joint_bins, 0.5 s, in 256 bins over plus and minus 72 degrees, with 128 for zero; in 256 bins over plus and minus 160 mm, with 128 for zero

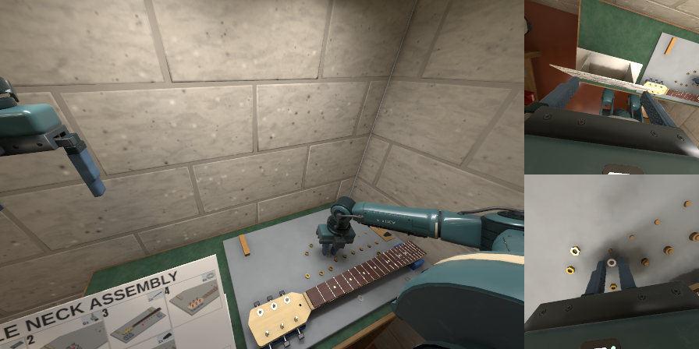R joints 39 72 -65 99 -108 68 -132, 385 -407 33, 1 1 -100, -35 -94 -1, 22. L joints 122 42 -91 99 117 -106 60, 414 184 448, 0 0 -100, 0 -100 0, 110. Torso joints 444. Base. Head -22 32. Camera 112 -33 610, 79 -32 -53, -37 -93 0

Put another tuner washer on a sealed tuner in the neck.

127 127 128 127 128 127 128 51 128 128 128 128 128 128 128 255 128 128 128 128 128 128
